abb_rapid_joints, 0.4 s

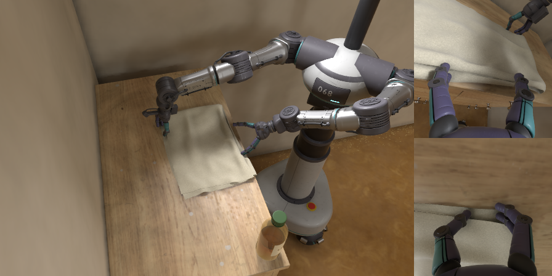R joints 103 15 -56 37 -128 70 -100, 433 -429 893, 12 -12 -99, -57 -82 3, 32, tips 0 -22 96, 8 21 97, -8 22 96. L joints 106 -7 61 94 21 33 39, 351 -185 912, 51 -72 -47, -63 -68 37, 83, tips 0 49 96, 8 -48 97, -8 -48 97. Torso joints 266. Camera 1003 78 1790, -54 -32 -78, -51 86 0
T_ROB_R: MoveAbsJ [103.1,15.3,-56.4,36.9,-127.9,69.9,-100.1], vmax, fine, tool0;
T_ROB_R: g_MoveTo 31.9;
T_ROB_R: Set_thumb [0.0,-21.5,95.5];
T_ROB_R: Set_index [7.6,21.2,96.6];
T_ROB_R: Set_middle [-7.6,22.0,96.3];
T_ROB_L: MoveAbsJ [106.3,-7.2,60.7,94.4,20.8,32.9,39.3], vmax, fine, tool0;
T_ROB_L: g_MoveTo 83.2;
T_ROB_L: Set_thumb [0.0,49.2,96.2];
T_ROB_L: Set_index [7.6,-48.5,97.1];
T_ROB_L: Set_middle [-7.6,-48.3,96.5];
Set_torso [266.2];

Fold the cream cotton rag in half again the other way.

T_ROB_R: MoveAbsJ [103.4,15.3,-56.0,38.4,-128.0,68.9,-104.1], vmax, fine, tool0;
T_ROB_R: g_MoveTo 19.1;
T_ROB_R: Set_thumb [0.0,-13.7,96.5];
T_ROB_R: Set_index [7.6,16.2,96.6];
T_ROB_R: Set_middle [-7.6,13.5,97.1];
T_ROB_L: MoveAbsJ [105.8,-7.1,60.8,94.2,20.7,32.5,39.5], vmax, fine, tool0;
T_ROB_L: Set_thumb [0.0,49.4,96.0];
T_ROB_L: Set_index [7.6,-48.4,97.1];
T_ROB_L: Set_middle [-7.6,-53.4,95.1];
